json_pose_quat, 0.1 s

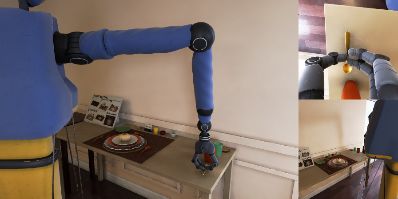R 111 -899 31, -3 -6 -100, 55 83 -6, 0, tips 0 -13 158, 15 9 160, -15 9 159. Base. Camera -981 -546 676, 98 -3 -21, -3 -100 0
{"arm": {"position": [0.111, -0.899, 0.031], "rotation": [0.005, -0.289, -0.957, 0.031], "gripper": 0.000, "thumb": [0.000, -0.013, 0.158], "index": [0.015, 0.009, 0.160], "middle": [-0.015, 0.009, 0.159]}, "base": [0.000, 0.000, 0.000]}

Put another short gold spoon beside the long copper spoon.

{"arm": {"position": [0.142, -0.856, 0.031], "rotation": [0.003, -0.294, -0.956, 0.021], "thumb": [0.000, -0.011, 0.157], "index": [0.015, 0.008, 0.159], "middle": [-0.015, 0.008, 0.159]}}
